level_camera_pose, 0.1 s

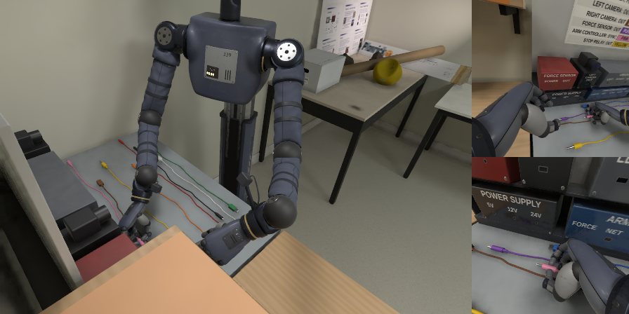R -261 789 572, 34 86 -37, -73 0 -69, 1, tips 18 34 106, 19 56 108, 7 44 65, -10 41 58, -22 41 52. L -56 583 439, -55 71 44, 63 0 78, 17, tips 15 -24 125, 15 -69 125, 6 -43 74, -10 -40 66, -21 -39 60. Base. Camera 786, 4 59 81, 100 -6 0
R435697393534586463427500431001t500500500i500500500m500500500r500500500l500500500 L486646360445571544563500578017t500500500i500500500m500500500r500500500l500500500 B500500500

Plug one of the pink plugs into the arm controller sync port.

R435697393534586463427500431000t500502499i501496498r500502499l500501499 Lr500500499l501501500
